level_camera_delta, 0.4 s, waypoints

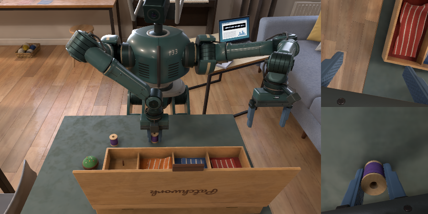R -22 732 714, 0 100 0, 100 0 1, 31. L 357 544 605, 0 98 -17, -100 0 -2, 100. Base. Camera 746, 0 62 79, 100 0 0

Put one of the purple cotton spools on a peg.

R500477499500500500469 B500500500
